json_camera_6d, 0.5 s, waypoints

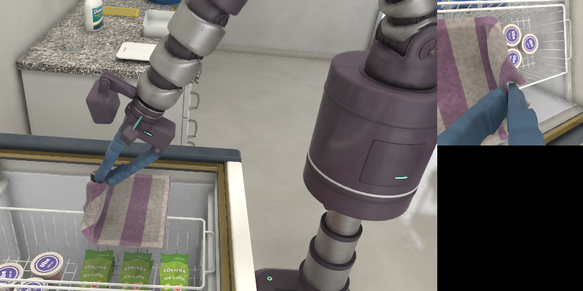R -241 69 869, -54 72 43, -84 -44 -32, 3. Camera 1462, 10 -84 -53
{"arm": {"position": [-0.241, 0.069, 0.869], "rotation": [0.047, 0.533, -0.845, -0.839, -0.438, -0.323], "gripper": 0.003}}

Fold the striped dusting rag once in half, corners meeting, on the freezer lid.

{"arm": {"position": [-0.182, 0.110, 0.900], "rotation": [0.048, 0.534, -0.844, -0.795, -0.491, -0.356], "gripper": 0.000}}
